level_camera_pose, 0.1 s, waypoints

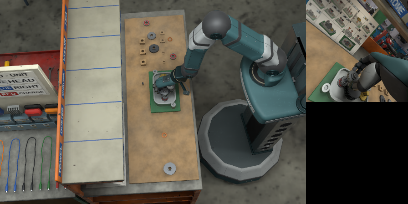R -20 1693 736, 1 100 0, -100 1 7, 31, tips 16 21 124, 24 66 126, 7 67 125. Camera 1827, -4 93 37, 100 4 0
R495923434501600500400501507031t500500500i500500500m500500500

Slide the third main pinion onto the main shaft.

R495932434501600500400501508016t500509499i499496499m500495499
